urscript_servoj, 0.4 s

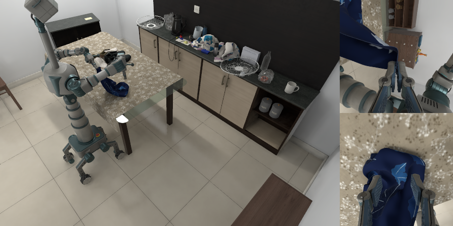R joints 109 16 -119 81 -69 70 -95, 546 -62 936, 0 -1 -100, -46 -89 1, 50. L joints 52 64 -47 129 -58 53 -136, 355 93 1052, -6 -90 -43, -2 -43 90, 2. Torso joints 345. Base. Camera -393 -1645 2235, 49 50 -71, 71 -70 0
servoj([1.9081, 0.2796, -2.0685, 1.4180, -1.2124, 1.2255, -1.6631]) # right
rq_move(122) # right
servoj([0.9043, 1.1201, -0.8260, 2.2561, -1.0150, 0.9214, -2.3684]) # left
rq_move(250) # left
set_torso([0.345])
set_base([0.000, 0.000, 0.0000])

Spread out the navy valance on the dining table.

servoj([1.8188, 0.0821, -2.0274, 1.1701, -1.2048, 1.2576, -1.7497]) # right
servoj([1.0740, 0.9245, -0.8776, 2.2555, -0.9777, 1.0420, -2.2623]) # left
rq_move(255) # left
set_base([0.000, 0.000, -0.0001])
